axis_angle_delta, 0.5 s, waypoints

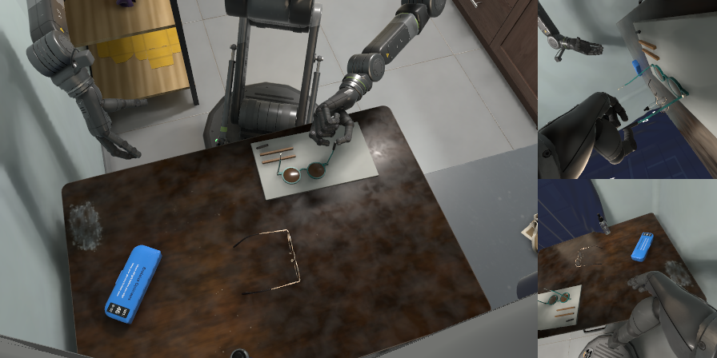R 477 -216 185, -29 68 -68, 93 4 -36, 96, tips 15 -12 123, 21 106 124, 4 106 125, -13 107 122, -28 104 102. L 415 222 130, 95 26 -15, -26 96 -3, 5, tips 18 -33 106, 18 -62 108, 7 -44 74, -10 -40 64, -22 -40 58. Base. Camera 966 149 1019, -44 -6 -89, -16 99 1

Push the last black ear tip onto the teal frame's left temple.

right position: 0.0 0.0 0.0; rotation: 0.15 0.99 -0.01 0.1; thumb: 0.0 0.0 0.0
left position: 0.0 0.1 1.9; rotation: 0.34 0.94 0.00 0.5; gripper: 0.5; thumb: 0.0 0.0 0.0; index: 0.0 0.0 0.0; middle: 0.0 0.0 0.1; ring: 0.0 0.0 0.1; little: 0.1 0.1 0.2
